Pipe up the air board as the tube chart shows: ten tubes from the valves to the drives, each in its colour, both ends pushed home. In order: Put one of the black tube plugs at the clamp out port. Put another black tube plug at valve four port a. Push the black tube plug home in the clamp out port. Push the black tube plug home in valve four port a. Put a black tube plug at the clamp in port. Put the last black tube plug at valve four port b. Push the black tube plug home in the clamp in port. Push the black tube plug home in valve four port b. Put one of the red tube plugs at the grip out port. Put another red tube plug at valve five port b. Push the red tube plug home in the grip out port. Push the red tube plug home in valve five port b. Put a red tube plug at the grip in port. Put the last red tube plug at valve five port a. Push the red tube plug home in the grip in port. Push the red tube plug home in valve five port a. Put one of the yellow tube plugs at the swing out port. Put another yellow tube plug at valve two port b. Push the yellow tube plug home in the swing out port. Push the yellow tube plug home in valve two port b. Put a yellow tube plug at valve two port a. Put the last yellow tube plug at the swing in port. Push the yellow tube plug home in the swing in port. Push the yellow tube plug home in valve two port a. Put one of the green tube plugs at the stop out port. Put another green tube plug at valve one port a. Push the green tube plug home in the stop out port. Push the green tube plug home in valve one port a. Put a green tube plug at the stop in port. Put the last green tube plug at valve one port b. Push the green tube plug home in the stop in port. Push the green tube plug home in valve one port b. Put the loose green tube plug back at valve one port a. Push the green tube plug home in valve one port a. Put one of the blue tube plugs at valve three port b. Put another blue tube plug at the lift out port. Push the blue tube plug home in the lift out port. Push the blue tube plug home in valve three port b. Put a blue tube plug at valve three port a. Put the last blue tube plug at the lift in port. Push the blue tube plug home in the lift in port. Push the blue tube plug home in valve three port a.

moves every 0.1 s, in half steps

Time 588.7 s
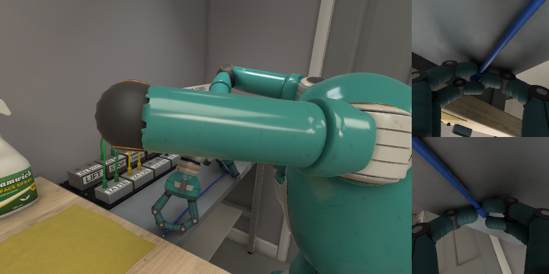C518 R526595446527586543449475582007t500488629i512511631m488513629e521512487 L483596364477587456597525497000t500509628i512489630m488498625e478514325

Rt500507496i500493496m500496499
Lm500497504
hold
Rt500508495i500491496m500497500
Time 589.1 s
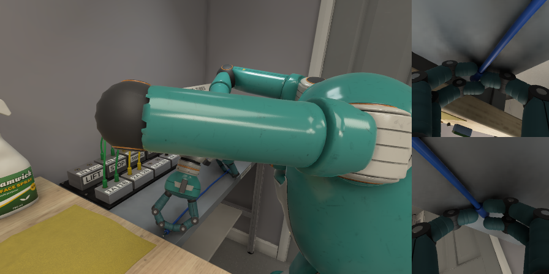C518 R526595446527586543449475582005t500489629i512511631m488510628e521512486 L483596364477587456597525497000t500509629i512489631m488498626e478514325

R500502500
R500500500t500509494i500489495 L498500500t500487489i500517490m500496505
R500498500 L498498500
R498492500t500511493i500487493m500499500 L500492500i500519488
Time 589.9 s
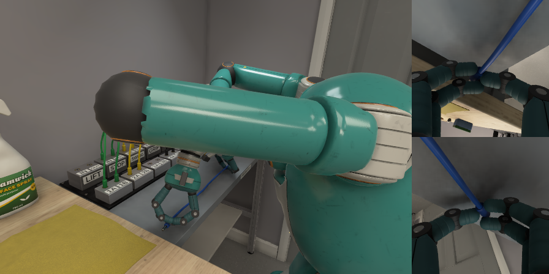C518 R524590446526587543447476581002t500490629i512512632m488506628e522509487 L483590364477587456597525499000t500509629i512489631m488497627e479510324

R458454505494476502500 L508432497512482495500
R444452510492468505500 L508434494514480493500
R439454512490462505500 L506450494512484493500
R445460512490466505500m500501501 L504470498508490495500i500516489m500492506
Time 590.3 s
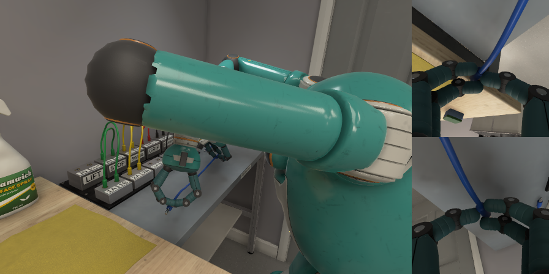C518 R515581447516589542434478572001t500491629i512512632m488506628e526502489 L485578364485591461597521512000t500509629i512488631m488497627e482502316

R458470509492476503500 L502488500
R476482506496486502500 Lm500492507
R490492503 L500500500i500515490
R498500500500498500500
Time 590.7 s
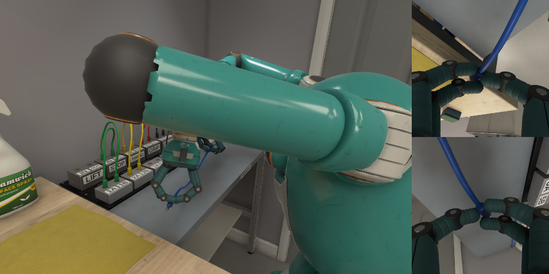C518 R507576449507592539423480561001t500491630i512512632m488506628e528500491 L485576364487592463597520515000t500509629i512488631m488497627e482501315

Rt500512491i500483490m500501502
Li500516488m500491507
hold
hold
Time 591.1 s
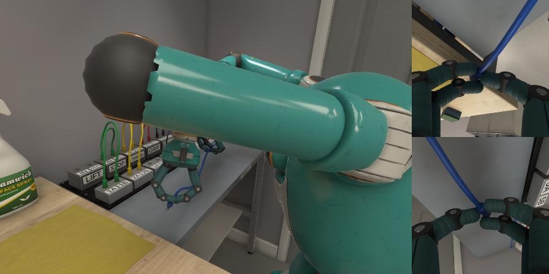C518 R507576449507592539423480561001t500491630i512512632m488506629e528500491 L485576364487592463597520515000t500509629i512488631m488497627e482501315

hold
hold
hold
hold
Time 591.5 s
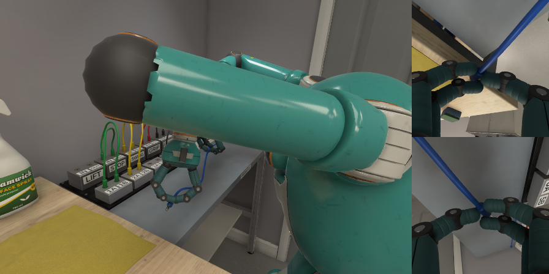C518 R507576449507592539423480561001t500491630i512512632m488506629e528500491 L485576364487592463597520515000t500509629i512488631m488497627e482501315

Rt500512490m500502502
hold
hold
hold
B500498500
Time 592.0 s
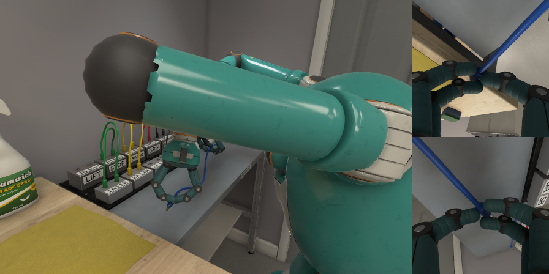C518 R507576449507592539423480561001t500491630i512512632m488506629e528500491 L485576364487592463597520515000t500509629i512488631m488497627e482501315

B498493500
B496485501
Ri500483489m500503503 B494477501
B492471501
